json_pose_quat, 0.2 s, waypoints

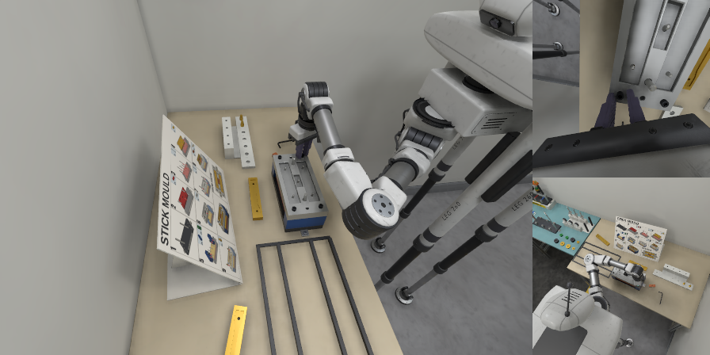R 546 -122 970, 0 -1 -100, 92 40 0, 21. Base. Camera 813 497 1564, -16 -65 -74, -98 18 5
{"arm": {"position": [0.546, -0.122, 0.970], "rotation": [0.002, 0.547, 0.837, -0.003], "gripper": 0.021}, "base": [0.000, 0.000, 0.000]}

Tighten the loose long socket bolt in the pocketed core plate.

{}
